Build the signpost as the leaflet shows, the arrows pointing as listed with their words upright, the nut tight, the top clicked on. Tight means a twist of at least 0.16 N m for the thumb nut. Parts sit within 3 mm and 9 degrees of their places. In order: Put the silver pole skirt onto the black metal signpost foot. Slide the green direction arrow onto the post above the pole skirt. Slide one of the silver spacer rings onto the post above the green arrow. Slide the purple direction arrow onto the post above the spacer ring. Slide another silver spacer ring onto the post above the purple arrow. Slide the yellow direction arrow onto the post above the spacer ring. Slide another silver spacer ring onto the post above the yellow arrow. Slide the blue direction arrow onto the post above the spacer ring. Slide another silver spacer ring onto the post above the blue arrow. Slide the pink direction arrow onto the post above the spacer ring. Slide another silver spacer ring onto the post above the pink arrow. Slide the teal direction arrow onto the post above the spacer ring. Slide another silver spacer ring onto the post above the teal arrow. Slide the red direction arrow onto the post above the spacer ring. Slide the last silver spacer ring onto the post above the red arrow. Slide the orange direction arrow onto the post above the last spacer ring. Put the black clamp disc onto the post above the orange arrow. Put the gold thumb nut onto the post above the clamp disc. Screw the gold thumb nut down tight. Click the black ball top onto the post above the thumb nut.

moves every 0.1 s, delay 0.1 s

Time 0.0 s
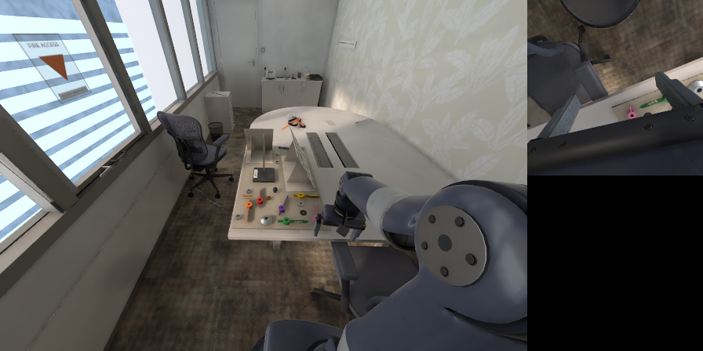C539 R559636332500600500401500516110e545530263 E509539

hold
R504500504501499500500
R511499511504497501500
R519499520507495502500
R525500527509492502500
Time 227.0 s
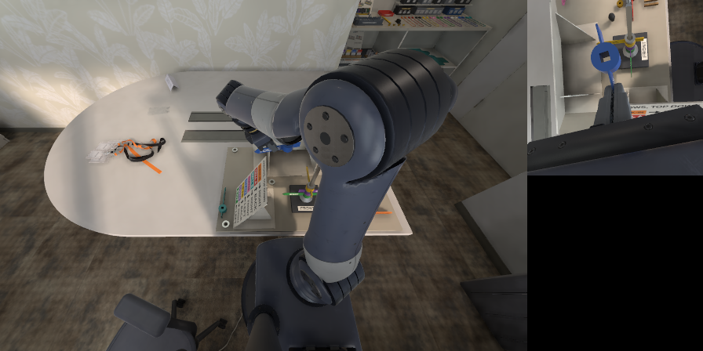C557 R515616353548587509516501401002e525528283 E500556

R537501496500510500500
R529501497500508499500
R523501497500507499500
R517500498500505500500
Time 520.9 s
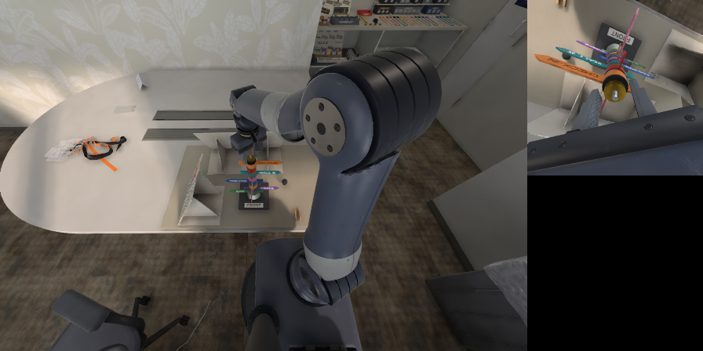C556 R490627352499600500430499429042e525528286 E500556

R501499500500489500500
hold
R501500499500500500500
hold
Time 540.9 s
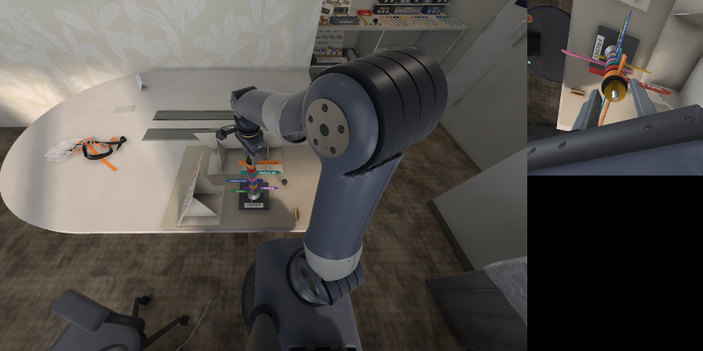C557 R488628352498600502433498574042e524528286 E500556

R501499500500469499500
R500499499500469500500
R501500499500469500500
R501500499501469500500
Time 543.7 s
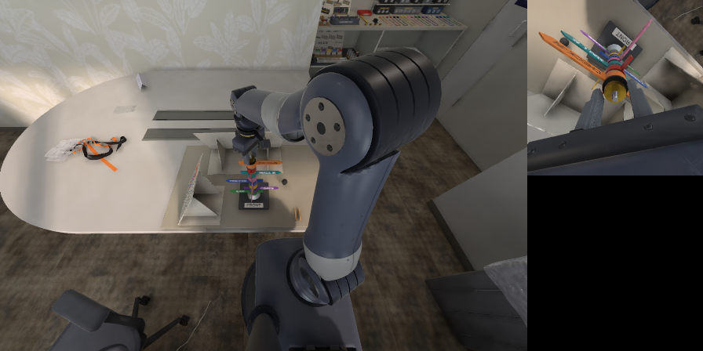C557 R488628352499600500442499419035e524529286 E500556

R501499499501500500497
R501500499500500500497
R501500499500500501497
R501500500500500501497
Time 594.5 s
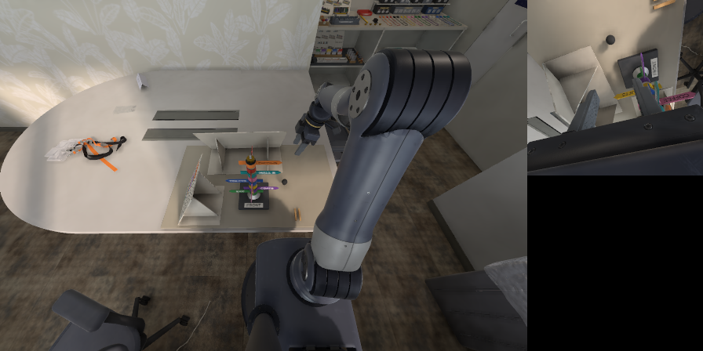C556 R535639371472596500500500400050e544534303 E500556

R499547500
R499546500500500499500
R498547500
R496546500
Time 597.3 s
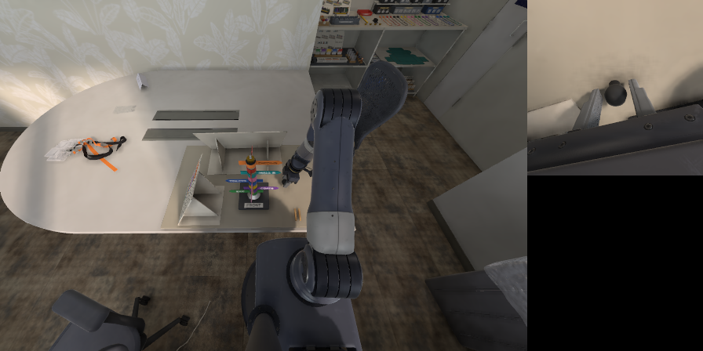C556 R529699371475597501499500400041e543565337 E500556

hold
R500499499500500500460
hold
hold
hold
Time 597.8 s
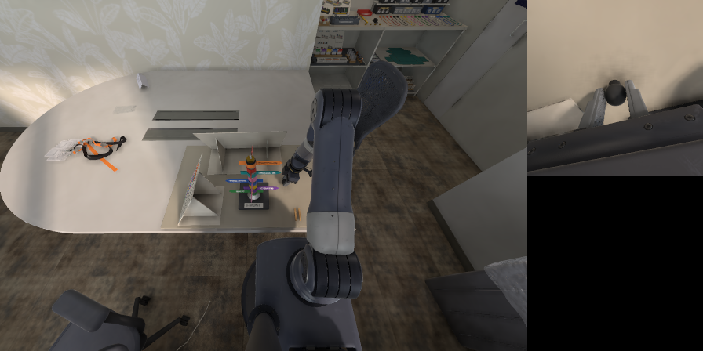C556 R529699371475597501499500400029e543565337 E500556

hold
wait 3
R501492499
R501484499
R502476499
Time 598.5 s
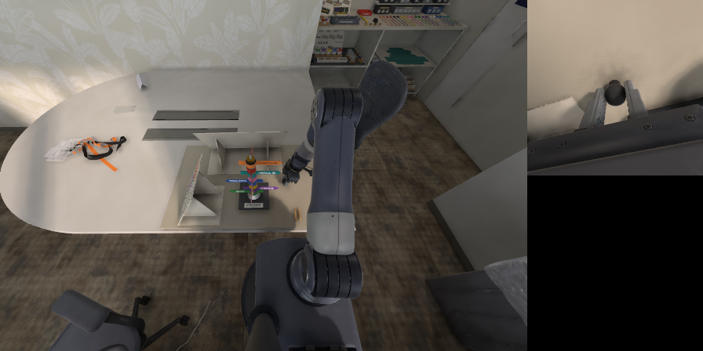C556 R529696370475597501499500400029e543562335 E500556

R503470500
R503462500
R502457499
R502454499
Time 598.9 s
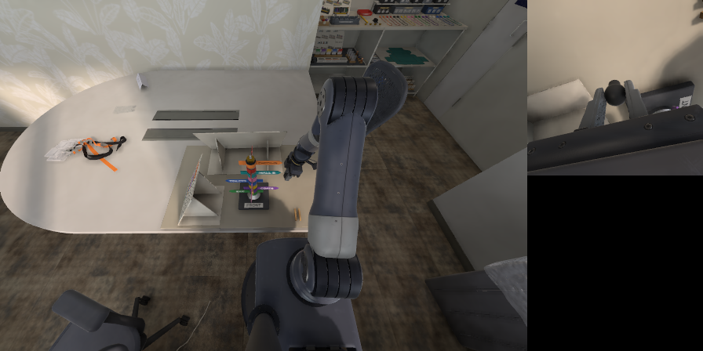C556 R530680371475597501499501400029e543551326 E500556

R502453499
R502454499
R501454499
R501454499
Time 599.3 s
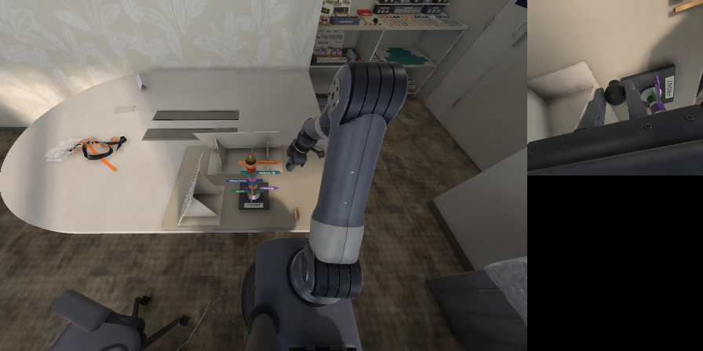C556 R531660370475597501499501400029e542540313 E500556

R501454499
R502453500
R502452500
R502453499
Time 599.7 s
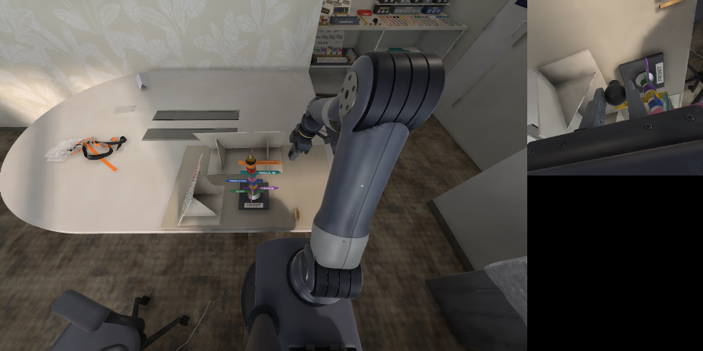C556 R532640371475597501499501400029e542533302 E500556

R501454499
R500454499
R498455497
R490458494
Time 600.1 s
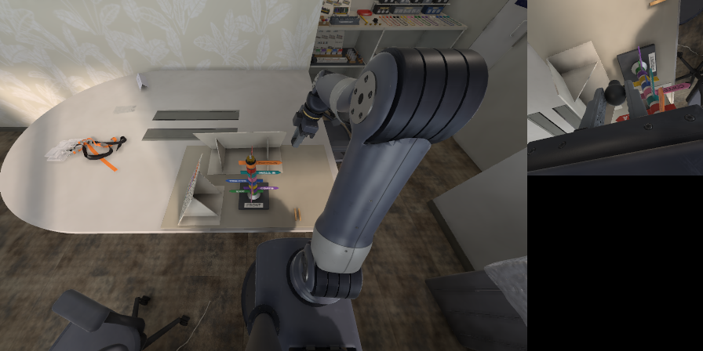C556 R531620370475597501499501400029e541529292 E500556

R480463490
R470476485
R462487482500500501500
R458495482
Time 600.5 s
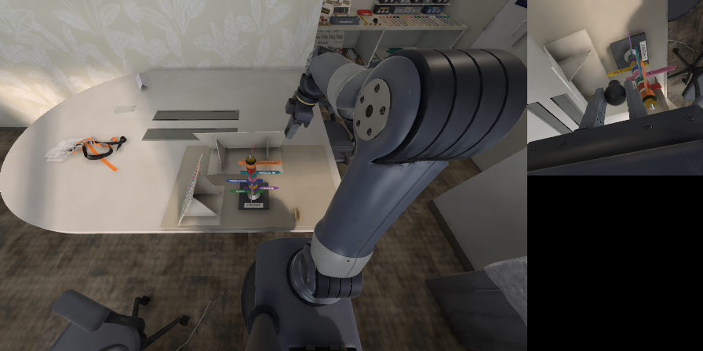C556 R519609364475597501499501400029e538526283 E500556

R458498482
R459499482
R460500481
R464501483
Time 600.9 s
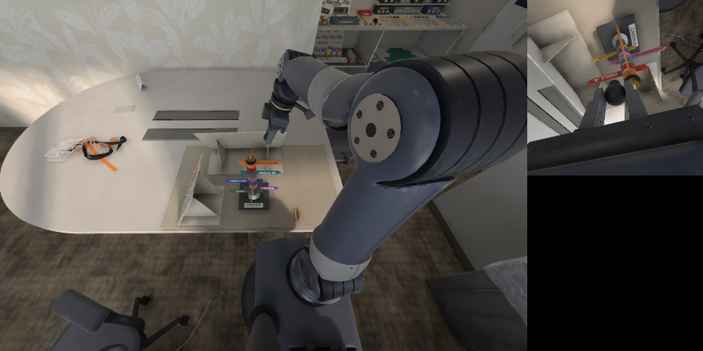C557 R499609357475597501499501400029e533526278 E500556

R469502485
R477505490
R485509493
R493510496
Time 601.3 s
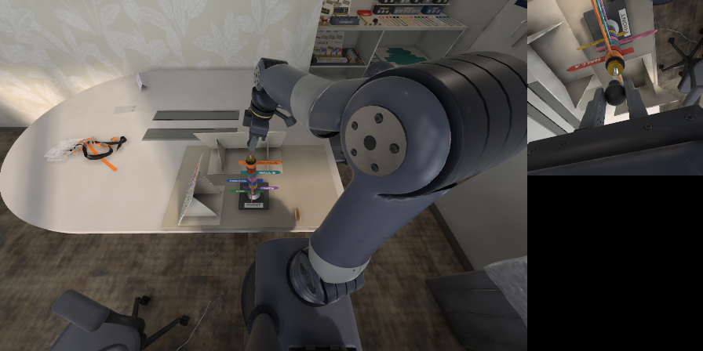C557 R488611352475597501499500400029e532526277 E500556

R499508498
R501504500
R501501500
hold
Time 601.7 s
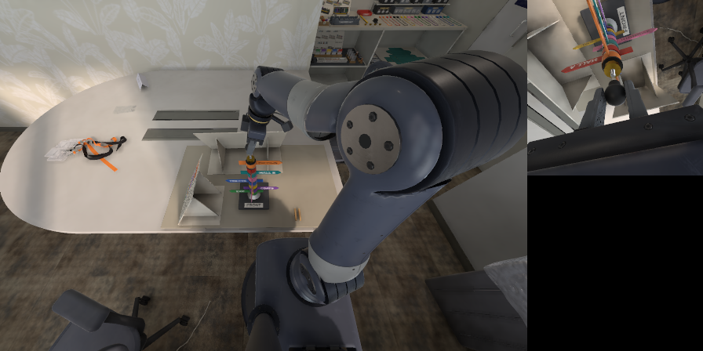C557 R488614352474597501499500400029e531526278 E500556

hold
R501501499
R501502499
R501504500
R501505500
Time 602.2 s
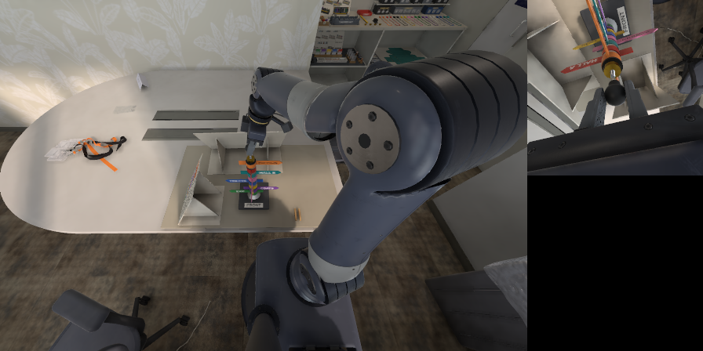C557 R488615352474597501499500400029e531526278 E500556

R501506499
R501506499
R501505500
R501503500
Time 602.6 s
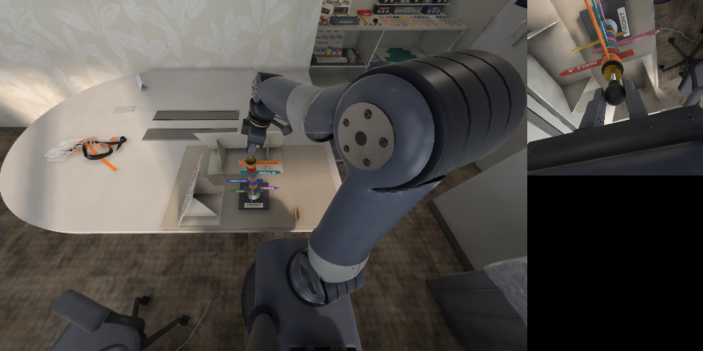C557 R488617352474597501499500400029e531526279 E500556

hold
R501500500
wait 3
R500500499
R500501499
R501501500
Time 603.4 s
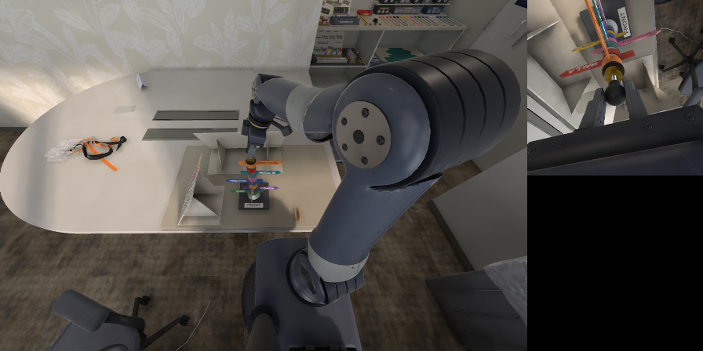C557 R488618352474597501499500400029e531526279 E500556

R501501500
R501501500
R501501499
R501501499
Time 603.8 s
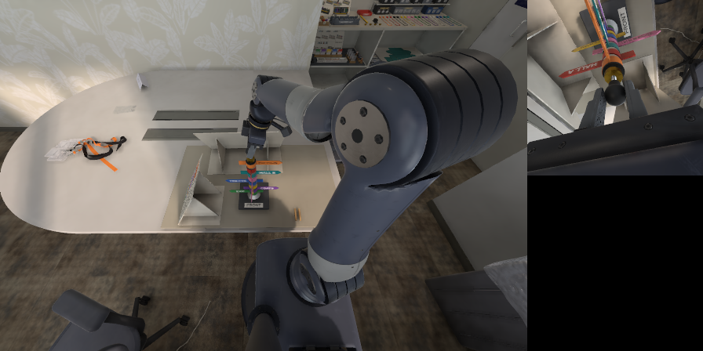C557 R488619352474597501499500400029e530526280 E500556

R501501499
R501501500
R501502500
hold
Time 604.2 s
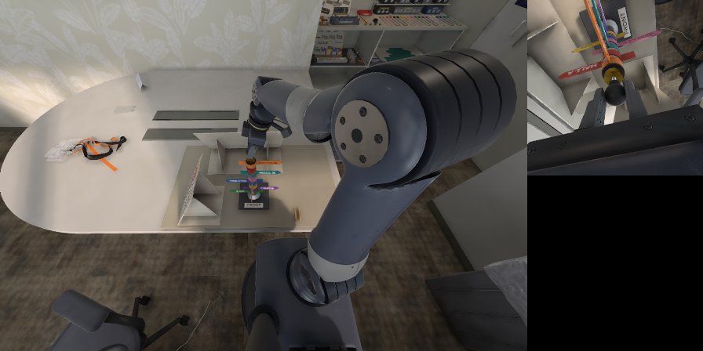C557 R488619352474597501499500400029e530526280 E500556

R501501499
R501501499
R500501499
R500501500
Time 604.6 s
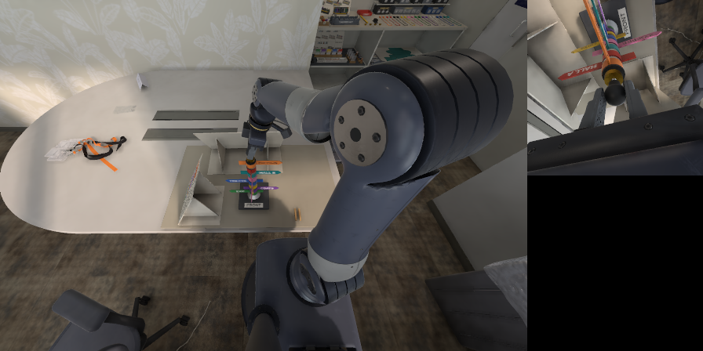C557 R488620352474597501499500400029e530526280 E500556

R500501500
R501501500
R501502499
hold
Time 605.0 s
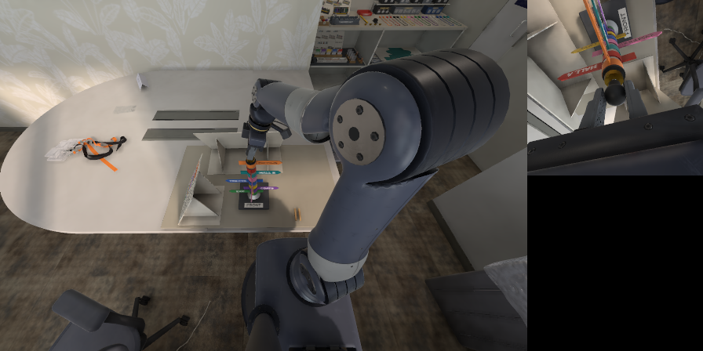C557 R488621352474597501499500400029e530526281 E500556

R501499500
R500499499
hold
hold
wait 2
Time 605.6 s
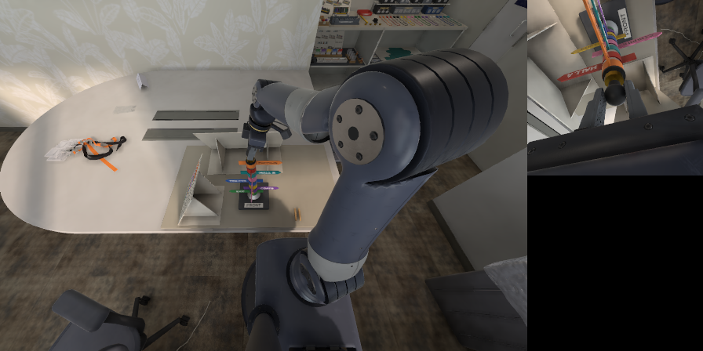C556 R490621352474597500499500400029e531526281 E500556

hold
hold
R501500500
hold
hold
R500501500
hold
hold
hold
hold
hold
hold
R500502500
hold
R500503500
R500504500
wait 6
R500503500
R500502499
R500500499
R500499499
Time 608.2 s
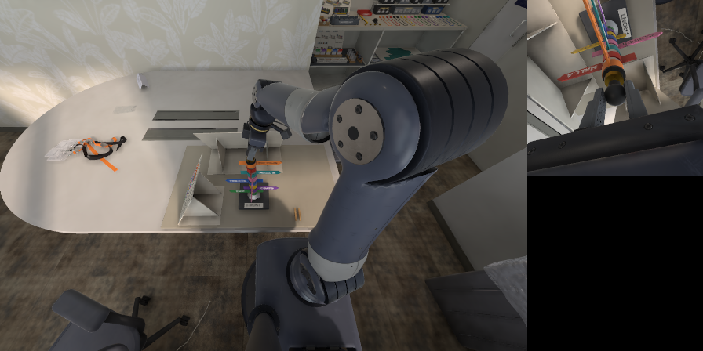C557 R488621352474597501499500400029e530527281 E500556

hold
R500498499
hold
hold
hold
hold
hold
hold
hold
R501499499
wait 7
R501499499500500500524
hold
hold
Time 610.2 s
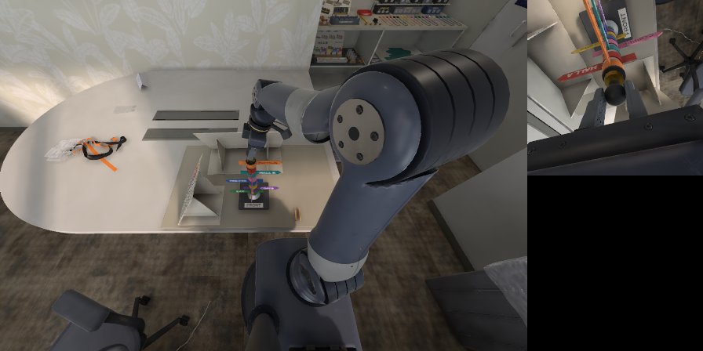C556 R490621352474597500499500400035e532526281 E500556

hold
hold
hold
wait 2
R502493500
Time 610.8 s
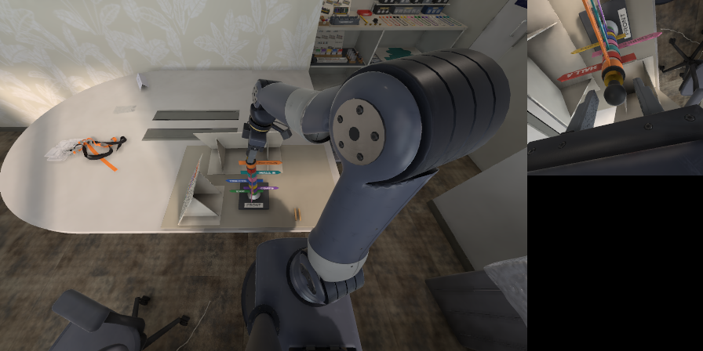C557 R488621352474597501499500400053e530526281 E500556

R504485500
R507476499
R510471499500500500503
R518468499
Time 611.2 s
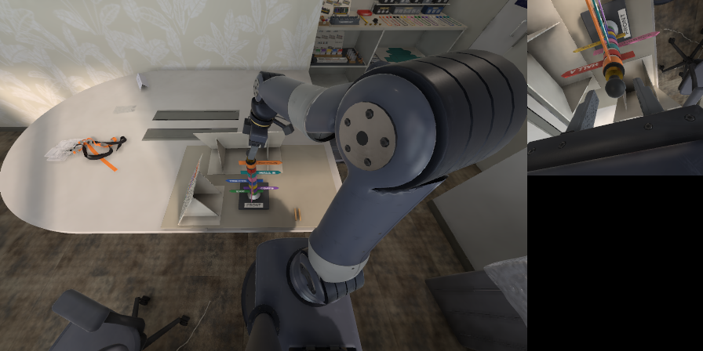C557 R490613352474597501499500400053e532525276 E500556

R525467499500500500503
R528473500
R527481500
R524487500
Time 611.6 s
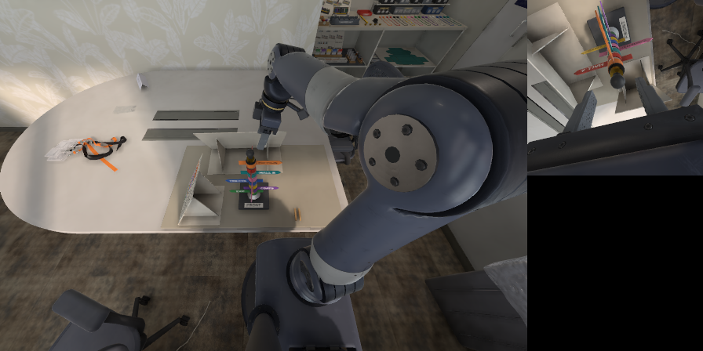C557 R500601352474597501499501400059e535525271 E500556

R520490500
R515493500
R510495500500500500505
R505498500
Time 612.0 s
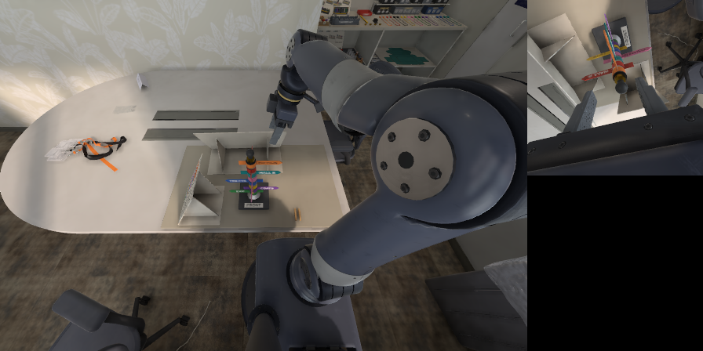C557 R508597352474597501499500400059e536524269 E500556

R502499500
R501500499500500500497
hold
hold
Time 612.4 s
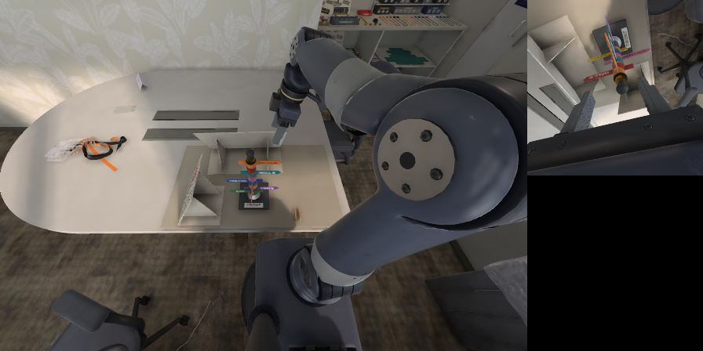C557 R509597352474597501499500400061e536524269 E500556

hold
hold
hold
hold
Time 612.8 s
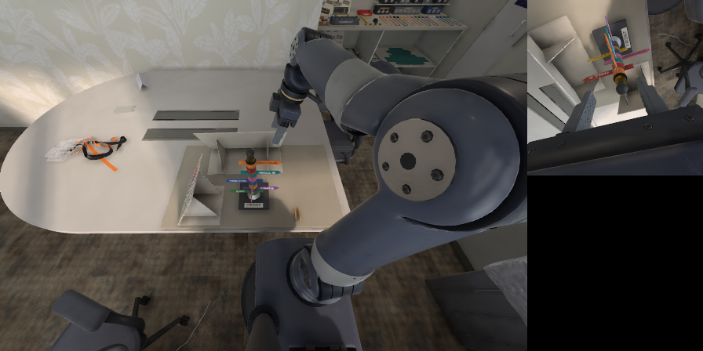C557 R509597352474597501499500400061e536524269 E500556

hold
hold
hold
hold
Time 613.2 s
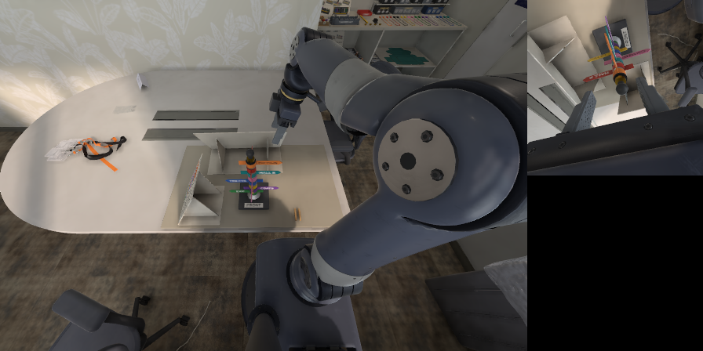C557 R509597352474597501499500400061e536524269 E500556

done
